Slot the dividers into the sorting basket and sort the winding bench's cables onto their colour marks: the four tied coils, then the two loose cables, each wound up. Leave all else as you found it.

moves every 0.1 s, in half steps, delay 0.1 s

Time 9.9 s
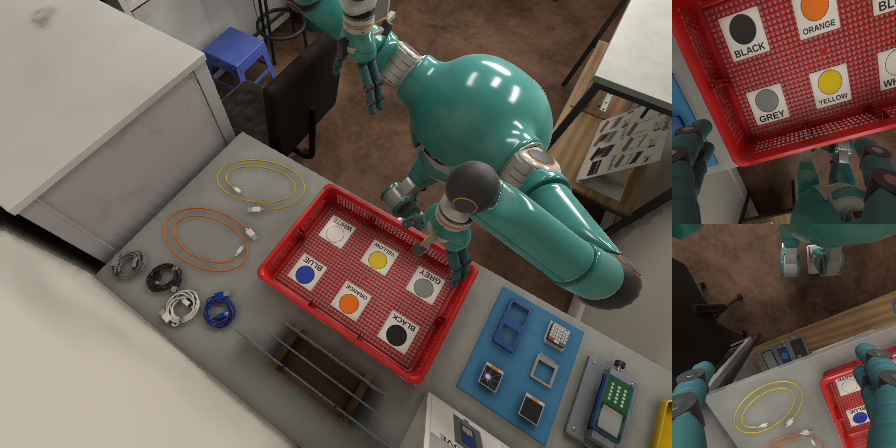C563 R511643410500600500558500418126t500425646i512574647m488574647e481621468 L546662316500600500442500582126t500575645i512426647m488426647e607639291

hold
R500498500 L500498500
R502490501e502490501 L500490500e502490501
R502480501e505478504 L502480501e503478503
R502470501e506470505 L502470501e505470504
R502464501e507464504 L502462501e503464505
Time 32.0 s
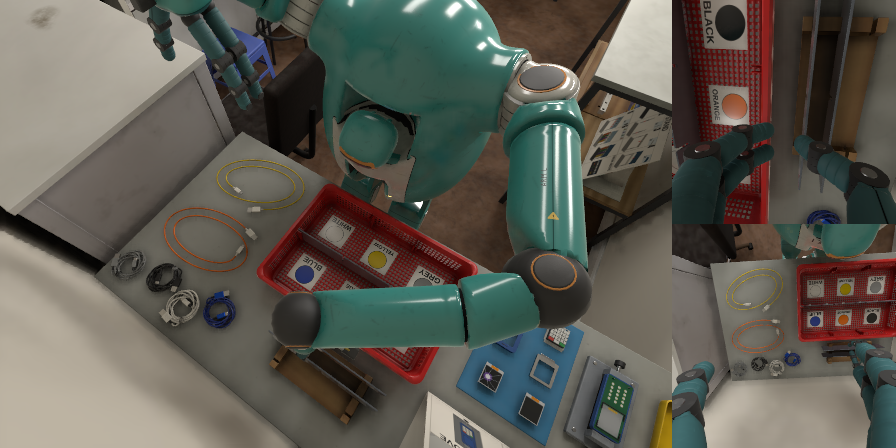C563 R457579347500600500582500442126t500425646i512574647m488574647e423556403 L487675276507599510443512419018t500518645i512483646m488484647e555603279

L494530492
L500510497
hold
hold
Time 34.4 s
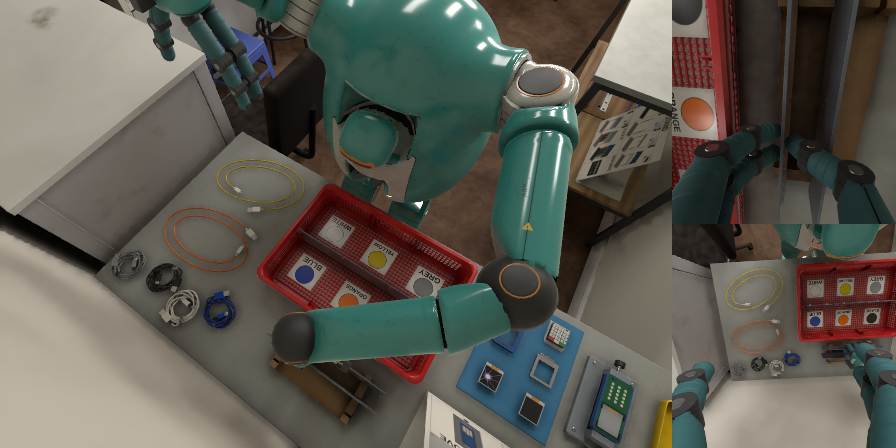C563 R457579347500600500582500442126t500425646i512574647m488574647e423556403 L486688275506599509443510419001t500509646i512491646m488491647e554609280

Lt500498499i500501500m500502499
Lt500486493i500509496m500511495
Lt500474485i500517491m500520490
Lt500467478i500524486m500527485
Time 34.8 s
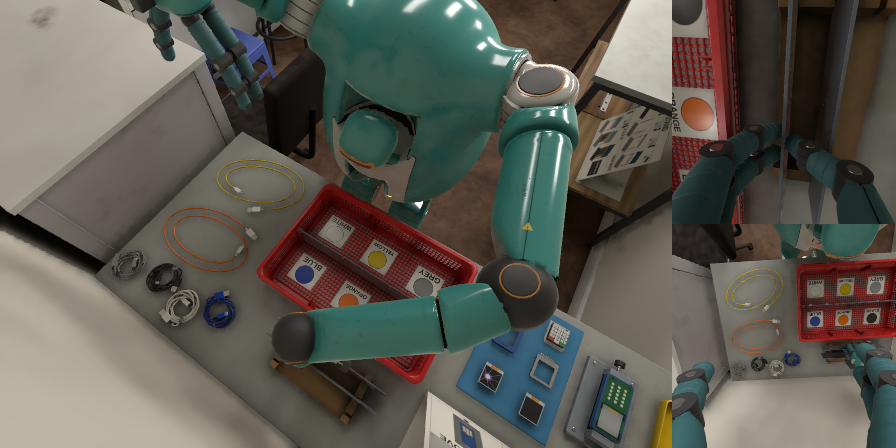C563 R457579347500600500582500442126t500425646i512574647m488574647e423556403 L486688275506599509443510419000t500509646i512492647m488492647e554609280

L500486500i500524486
L500462500
L500442500t500470479
L500438500
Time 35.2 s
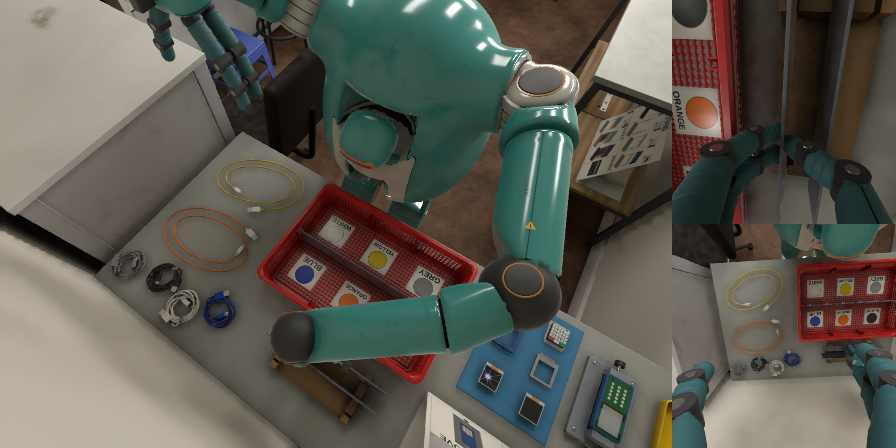C563 R457579347500600500582500442126t500425646i512574647m488574647e423556403 L486683275505599509443510418000t500506645i512493646m488493646e555605279

L505436507500506500500
L508436519500518500500
L514448537500532500500
L517472556500544500500
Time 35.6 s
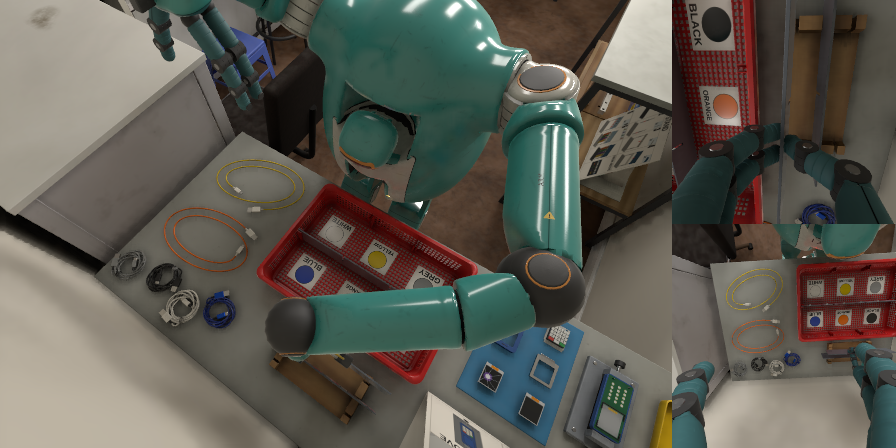C563 R457579347500600500582500442126t500425646i512574647m488574647e423556403 L487670277506600508438510422000t500506645i512493646m488493646e557600279

L522492565500552500500
L521498568502554499500
L522500570500554497500
L524500569499554498500
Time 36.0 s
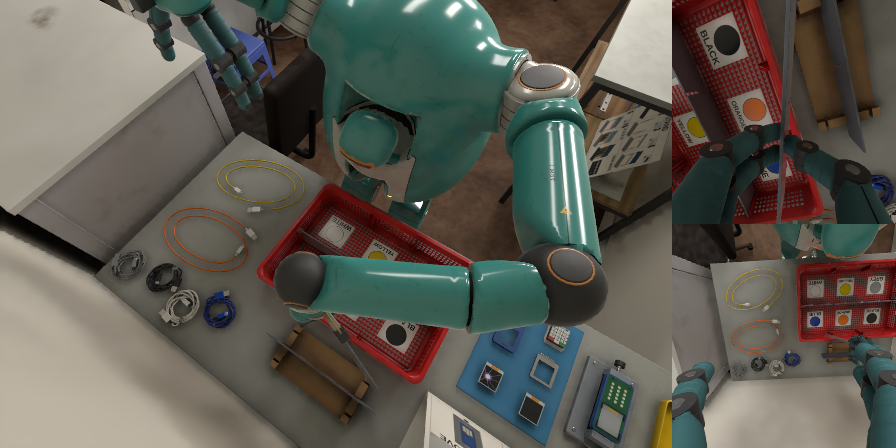C563 R457579347500600500582500442126t500425646i512574647m488574647e423556403 L491667290508600505414510449000t500506645i512493646m488493646e560597278

L526500568500554500500e501490502
L527500566502552499500e501490502
L527502566502552499500e497494502
L526504568502554499500
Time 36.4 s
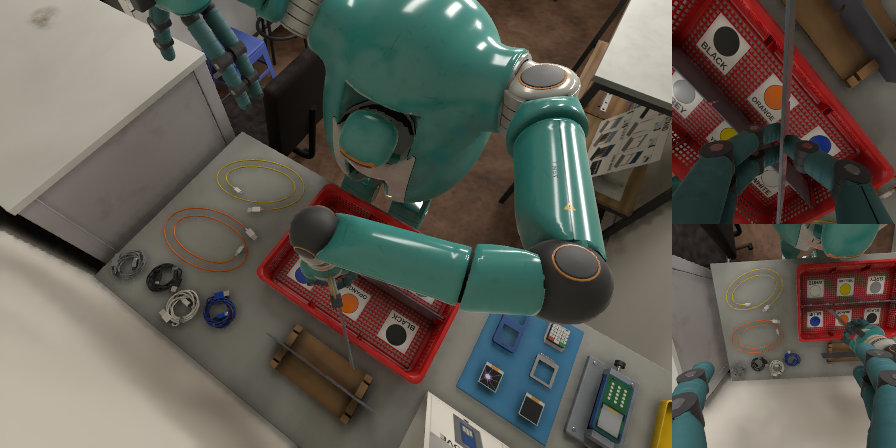C563 R457579347500600500582500442126t500425646i512574647m488574647e423556403 L498667306510599501401510491000t500506645i512493646m488493646e560595279

L524504569500554500500
L524502569500554500500
L526502568500554500500t500471480i500525485
L528504568502552499500
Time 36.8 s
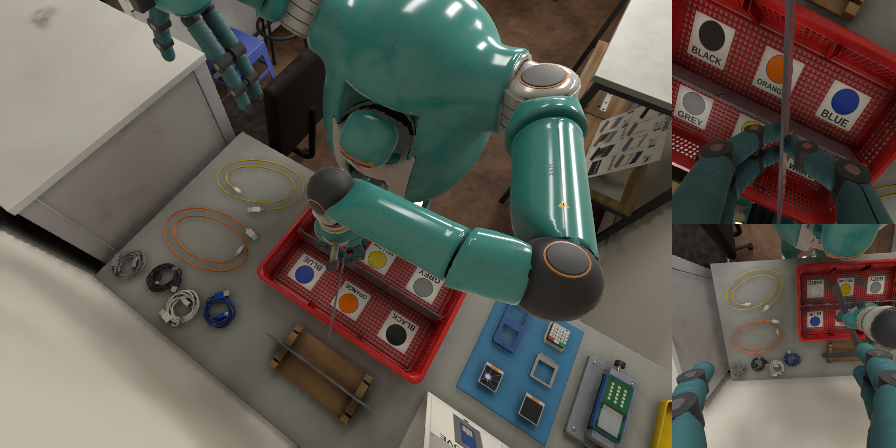C563 R457579347500600500582500442126t500425646i512574647m488574647e423556403 L502668319509599497404510527000t500506645i512493646m488493646e557595280

L525514556502544499500
L514530534500528500500
L507532517500512500500
L503516505502504499500
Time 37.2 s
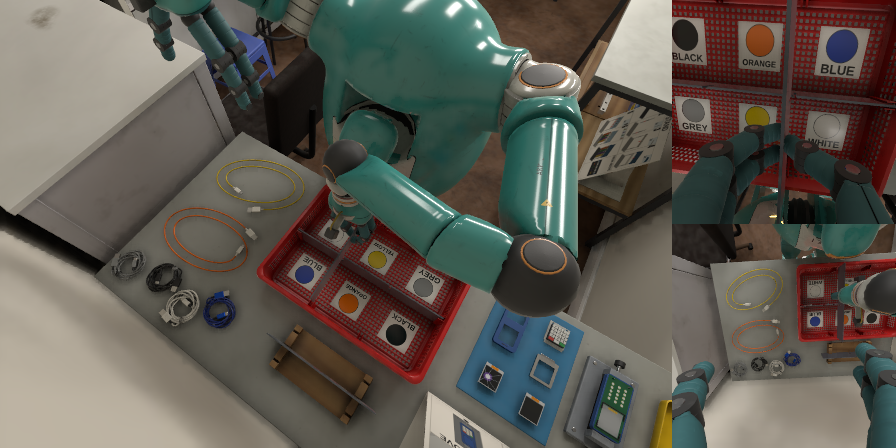C563 R457579347500600500582500442126t500425646i512574647m488574647e423556403 L507672331508599494418510556000t500506645i512493646m488493646e552598281

hold
hold
L500500500
L497506500498500501500
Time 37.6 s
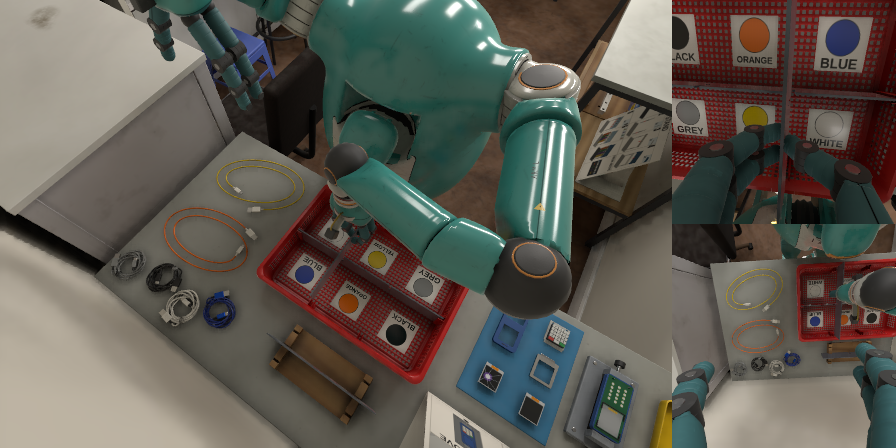C563 R457579347500600500582500442126t500425646i512574647m488574647e423556403 L508673331509599494418510557000t500506645i512493646m488493646e552598281

L497516500497500500500
L496526501
L496528501
L498530501498500501500
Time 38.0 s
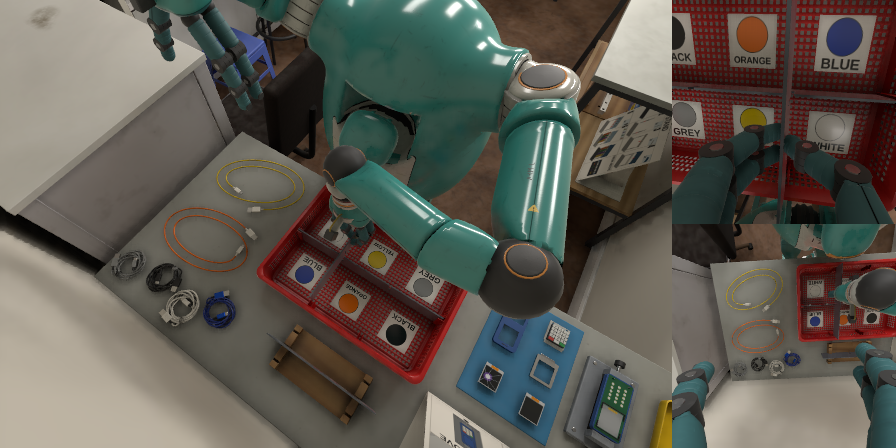C563 R457579347500600500582500442126t500425646i512574647m488574647e423556403 L507676331509599493419511557000t500506645i512493646m488493646e551600281

L498530501e492512503
L500530500
L499528498
L500528500
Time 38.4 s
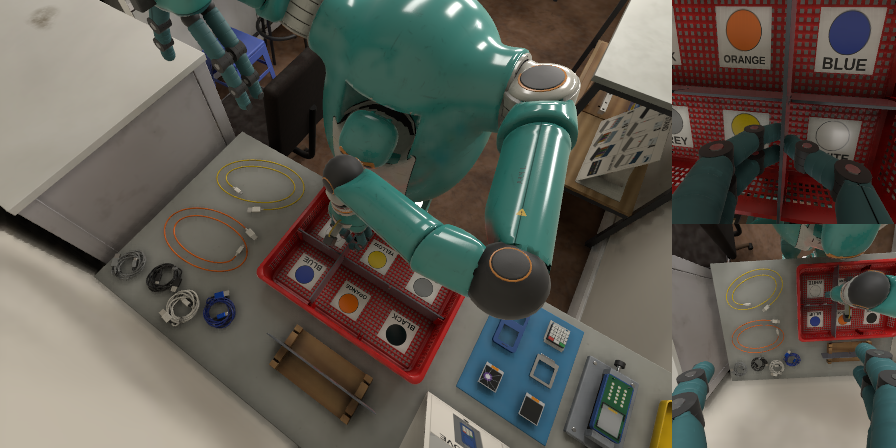C563 R457579347500600500582500442126t500425646i512574647m488574647e423556404 L507683331508599493419511557000t500506645i512493646m488493646e549604282

L500524500
L501522502
L500518503
L500514500
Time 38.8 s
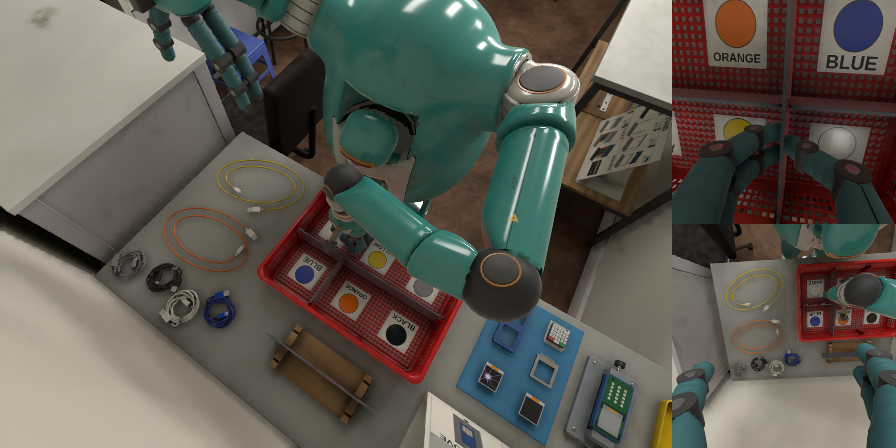C563 R457579347500600500582500442126t500425646i512574647m488574647e423556403 L507688331508599493418511557000t500506645i512493646m488493646e549607282

L500506500
hold
hold
hold
